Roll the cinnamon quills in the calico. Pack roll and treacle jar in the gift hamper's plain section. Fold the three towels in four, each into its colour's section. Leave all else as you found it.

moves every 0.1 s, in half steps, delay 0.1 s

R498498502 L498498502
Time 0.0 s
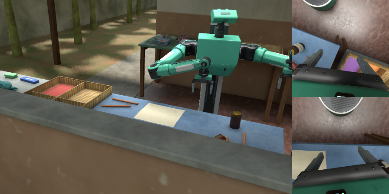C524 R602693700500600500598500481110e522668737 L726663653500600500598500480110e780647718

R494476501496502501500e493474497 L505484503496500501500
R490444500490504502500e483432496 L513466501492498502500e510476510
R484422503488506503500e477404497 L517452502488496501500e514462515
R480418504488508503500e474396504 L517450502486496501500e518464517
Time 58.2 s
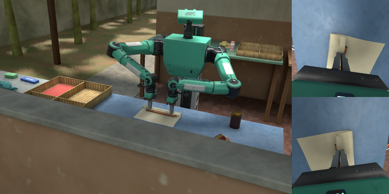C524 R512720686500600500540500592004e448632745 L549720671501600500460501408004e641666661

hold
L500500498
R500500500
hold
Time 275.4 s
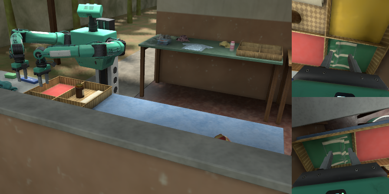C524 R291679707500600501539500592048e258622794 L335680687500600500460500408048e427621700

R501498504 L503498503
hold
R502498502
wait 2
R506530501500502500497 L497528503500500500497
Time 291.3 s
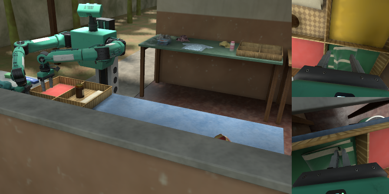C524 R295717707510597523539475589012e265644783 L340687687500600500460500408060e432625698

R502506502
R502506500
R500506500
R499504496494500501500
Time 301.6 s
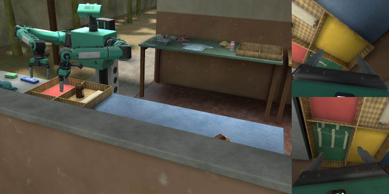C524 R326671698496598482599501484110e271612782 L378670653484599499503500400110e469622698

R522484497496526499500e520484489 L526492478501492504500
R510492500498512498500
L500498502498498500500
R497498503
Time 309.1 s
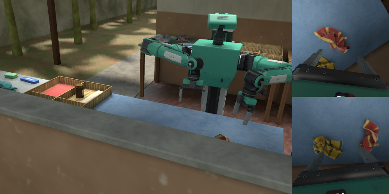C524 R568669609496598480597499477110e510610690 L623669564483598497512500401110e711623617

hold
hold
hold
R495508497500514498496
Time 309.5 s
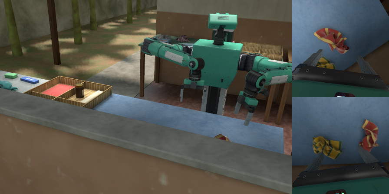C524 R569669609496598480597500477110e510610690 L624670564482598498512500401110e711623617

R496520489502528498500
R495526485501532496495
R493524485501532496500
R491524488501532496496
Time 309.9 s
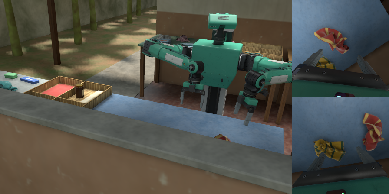C524 R568675606494598483589498455101e512612687 L624670564482598498512500401110e711623617

R492524490501532496500
R492524490501532496496e514510487
R494524489501532496500
R493522487502530498495
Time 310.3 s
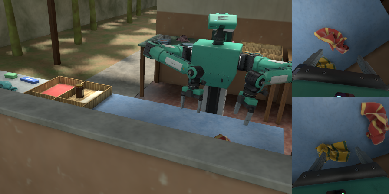C524 R566680603493599485576496435093e514615685 L624670564482598498512500401110e711623617

R494526489502530498500
R493526487501532496496
R493524487501532496500
R494524489501532496496
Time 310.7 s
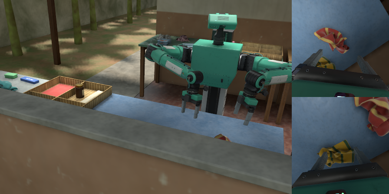C524 R565686599493599489558495418084e517618682 L624669564482598498512500401110e711623617

R494524489501532496500
R493524487502532498495e515514486
R493524487502530498500e517514486
R494524489499532496496
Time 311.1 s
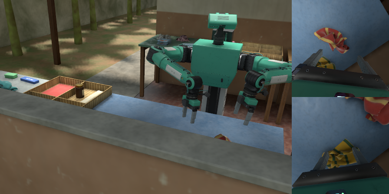C524 R564692596493599492536495407075e519621679 L624669564482598498512500401110e711623617

R494524489499532496500
R493522487501532496496
R493524487501532496500
R494522489502530498495
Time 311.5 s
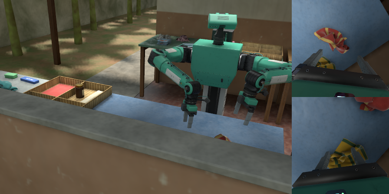C524 R562698593494600494512495401067e522626677 L624669564482598498512500401110e711623617

R494522489502530498500
R494524489501532496496e518520488
R493524487501532496500
R493524485501532496496
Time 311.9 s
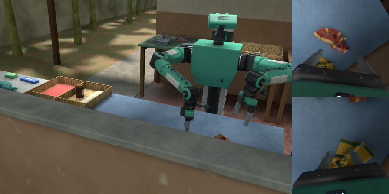C524 R561703590496600497488497401058e525630674 L624670564482598498512500401110e711623617

R493524485499532496500
R495524487499532496495
R496522489501532496500
R496522489502532498496
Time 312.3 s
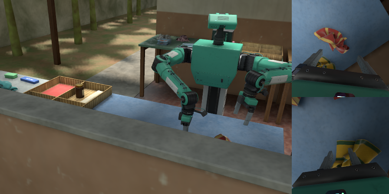C524 R560709586499600499464499407049e528635672 L624669564482598498512500401110e711623617

R496520491502528498500
R497514497500518498500
hold
hold
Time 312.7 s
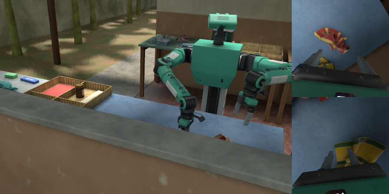C524 R560712584500600500451500413045e530638671 L624670564482598498512500401110e711623617

R498496502
R498502500
R499530496500498500500e520520489
R498556492
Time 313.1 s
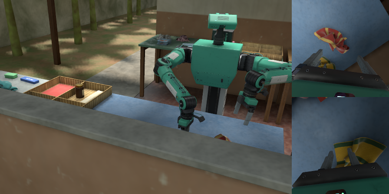C524 R559715583500600500451499413045e531639671 L624669564482598498512500401110e711623617

R499546496
R498522500
R499510504
R501510504
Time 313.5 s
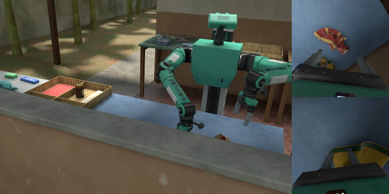C524 R559723582500600500451500413045e533644670 L624670564482598498512500401110e711623617

hold
hold
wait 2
R499500504
R499502504
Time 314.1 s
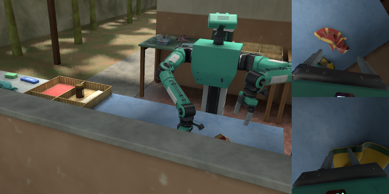C524 R559723582500600500451499413045e534645670 L624669564482598498512500401110e711623617

R498506502
R498506502
R499506504
hold
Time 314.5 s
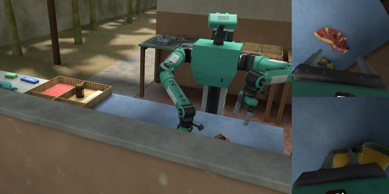C524 R559724582500600500451499413045e534645670 L624669564482598498512500401110e711623617

hold
hold
R498506502500500500495
hold
R498506500500500500495
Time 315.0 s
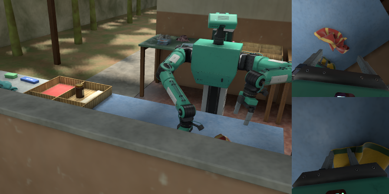C524 R559724582500600500451500413040e534645669 L624669564482598498512500401110e711623617

R498506498
R498506500500500500496
R496506501
R496506501500500500495
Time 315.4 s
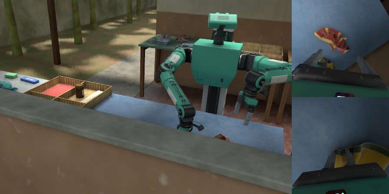C524 R559724582500600500451500413031e535646669 L624669564482598498512500401110e711623617

R496504499
R496506499500500500496
hold
R496504501500500500495
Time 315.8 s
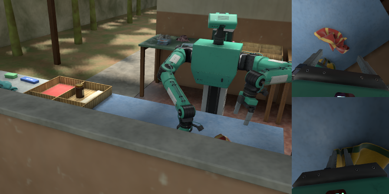C524 R559724581500600500451500413022e536646669 L624669564482598498512500401110e711623617

R496504499
R496506499500500500496
hold
R498504500500500500496
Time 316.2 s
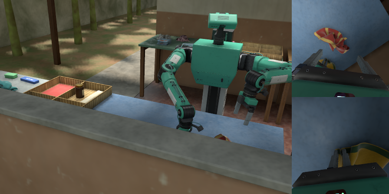C524 R558724580500600500451500413013e537647669 L624669564482598498512500401110e711623617

hold
R498506500500500500497
R496506501
R496506501500500500497
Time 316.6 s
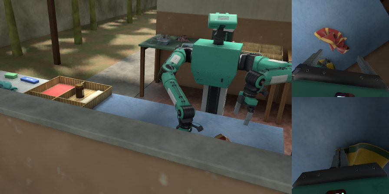C524 R558724580500600500451500413003e538647668 L624669564482598498512500401110e711623617

R496504499
hold
R497506503498500500504
hold
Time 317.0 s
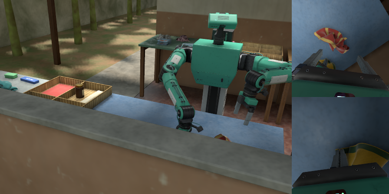C524 R558724579500600500451500413002e538647668 L624669564482598498512500401110e711623617

hold
hold
hold
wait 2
R510490516 L490500502500506498495
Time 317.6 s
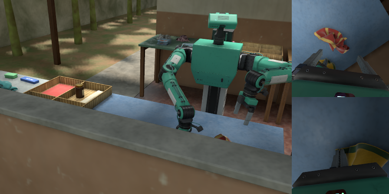C524 R558724579500600499451499413003e538647668 L624669564482598498512500401110e711623617

R519474533500498500500 L484500501500512498500
R523462538 L480498502502516498495
R523462542502498498500 L481496506501516496500
R525472548 L473502510499514496494
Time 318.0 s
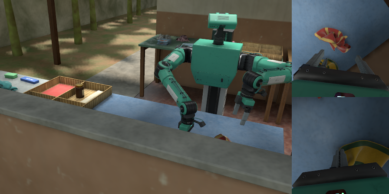C524 R562718586500600499453499412003e529641671 L620670564485599500501500400100e706623616

R524484552502498500500 L464508512499512496500
R522490555500496500500e472480514 L460508515499512496494
R520492555 L460506515499512496500
R522492555502498500500 L462506514499512496494
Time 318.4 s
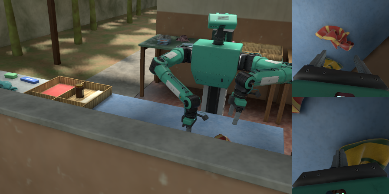C524 R567716597500600499454499411003e522636675 L612672566487599501492500400088e699624615

R524490552502498500500 L462506514499512496500
R524490554500496500500 L462506514500514498494e458498497
R524490554 L461506517500514498500
R524492554e486486511 L461506517499512496494
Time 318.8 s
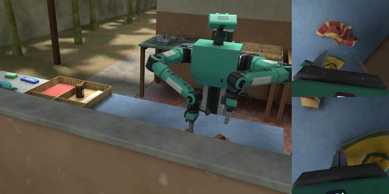C524 R573714609500600499456499410003e517632679 L604673569490599502482500402076e691623614

R524494552502498500500e490486508 L461510517499512496500
R522494553502496500500 L455514518497512497495
R522498555 L449516521497510497500
R522500557500498500500 L446520524499510496495
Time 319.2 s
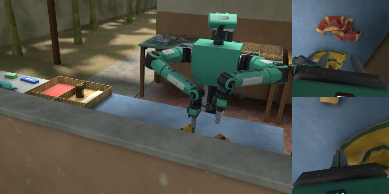C524 R578714620500600500458500409003e514629681 L594677573493600502473500404065e681624614

R521498557 L446520526497512497500
R521498557500498500500e491492508 L448522526497512497495
R524498554e501476504 L448522526499510496500
R523498548500498498500e532416497 L454520522499508496495
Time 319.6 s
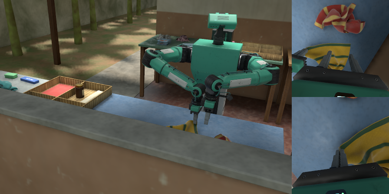C524 R583714632500600500459500409003e512626683 L582682578497600502465500406055e670627615

R517498541e558378494 L463516518497508497500
R514494538500498500500e569386497 L467514517498508498495
R518496545e580396499 L460516521498508498500e449506511
R517496550e582408503 L456518522499510496500
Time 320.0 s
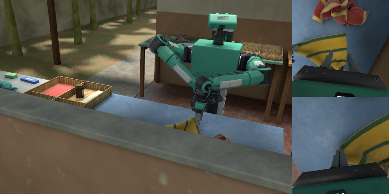C524 R587714641500600500460500408003e527600683 L574686582499600501460500409045e661628617

R509496533e551448501 L471508517
R503498514e516490499
L500498500498500500500
hold
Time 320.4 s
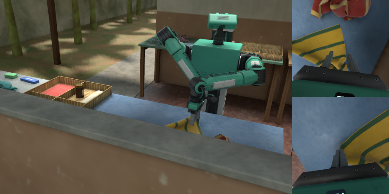C524 R588713645500600500460500408003e534592683 L570688583500600500457500410045e656629618

hold
hold
R502498502 L503498503
L505498503
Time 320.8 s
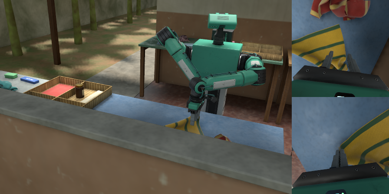C524 R588713645500600500460500408003e534592683 L570687583500600500457500410045e657629618

R502500502
hold
L500498502
hold
L511508504500492500500
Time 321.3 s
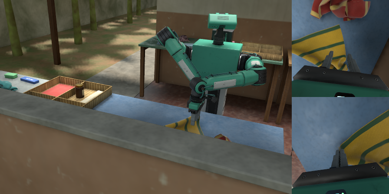C524 R588713645500600500460500408003e534592683 L570687583500600500457500410045e657629618

L532526505500480500500
L546540506500472500500
L549544508500470500500
L547542510500470500500
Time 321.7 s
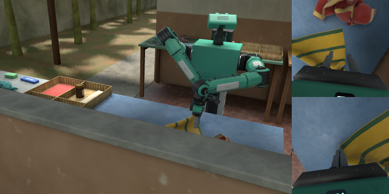C524 R588713645501600500460500408003e534592683 L577694584500600500471500404045e666632615

R500498502 L547540510500470500500
L547542508500468500500
L545544509500470500500e536516494
L537536508502476500500e526512496
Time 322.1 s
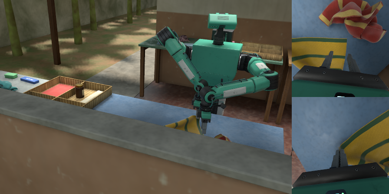C524 R588713645500600500460500408003e534592683 L587704586500600500495500400045e676635613

L515514505
R498498502500498500500
L498498502
R500498502
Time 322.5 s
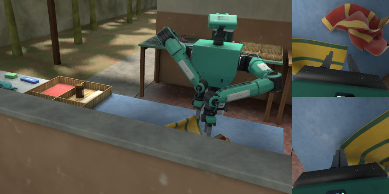C524 R588713645500600500461500408003e534593683 L591707586500600500502500400045e678636613

hold
hold
hold
L498498502
hold
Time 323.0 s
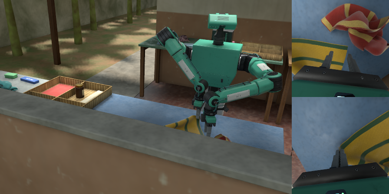C524 R588713645500600500461500408003e534593683 L591707586500600501502501400045e678636613

hold
hold
L502524502
L502550502
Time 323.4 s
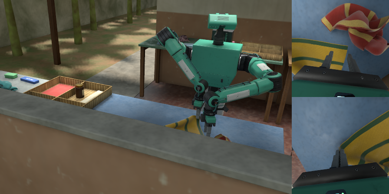C524 R588713645500600500461500408003e534593683 L591709586500600500502500400045e678637613

L504562499498500500500
L504556499
L502538502
L500520502e492506502
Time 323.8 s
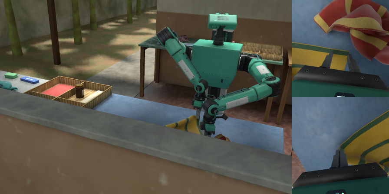C524 R588713645500600500461500408003e534593683 L591721586500600500502500400045e678644613

L500510502e494504501
L500510502e494508501
hold
hold
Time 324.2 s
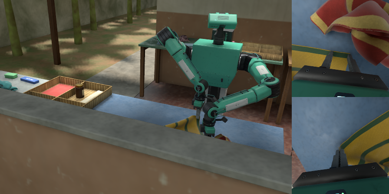C524 R588713645500600500461500408003e534592683 L591724586500600500502500400045e677644613

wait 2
L500500502
L500504502
L500506502
L500508502
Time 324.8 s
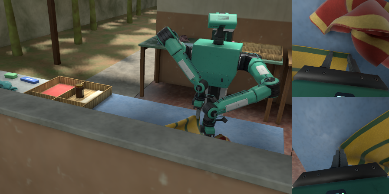C524 R588713645500600500461500408003e534592683 L591724586500600500502500400045e677644613

hold
L500506502
L500506502500498500500
L500506502500498500495
L501506504
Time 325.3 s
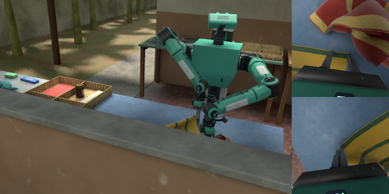C524 R588713645500600500461500408003e534592683 L591724586500600500503500400045e677645613

L501506506500500500495
L499506506
L499506506500500500496
L500506508
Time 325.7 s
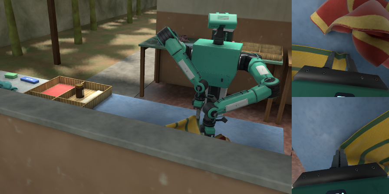C524 R588713645500600500461500408003e534592683 L591724586500600500503500400031e677645613

L502504508500500500495
L502506508
L502506508500500500496
hold
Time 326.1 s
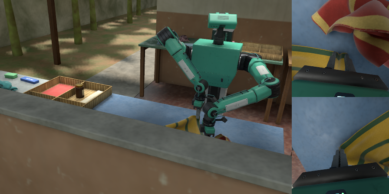C524 R588713645500600500461500408003e534592683 L591724587499600500503500400022e678645613

L500506508500500498495
L500506508
L500506508500500500496
L502506508
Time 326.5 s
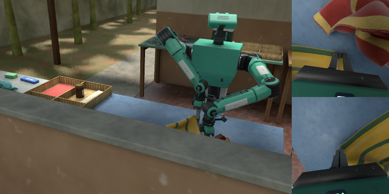C524 R588713645500600500461500408003e534592683 L591724588500600500503500400013e677644613

L502506508500500500496
hold
L501506506500500500497
L500506508
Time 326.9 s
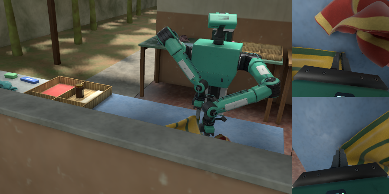C524 R588713645500600500461500408003e534592683 L591724589500600499503499400003e678644613

L500506508502500500497
L500506508
L502506508
L502506508500500500504
